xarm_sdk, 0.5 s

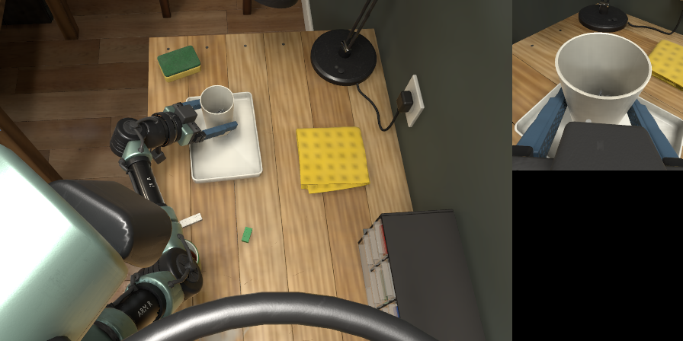R 579 254 85, 85 -18 -50, -21 -98 0, 66. Camera 193 -147 1027, 32 25 -91, 65 -76 3
arm.set_servo_cartesian([579.0, 254.3, 84.7, -179.7, -60.1, -12.4])
arm.set_gripper_position(699)

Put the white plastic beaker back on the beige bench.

arm.set_servo_cartesian([578.6, 255.0, 89.9, -179.2, -59.8, -13.3])
arm.set_gripper_position(598)
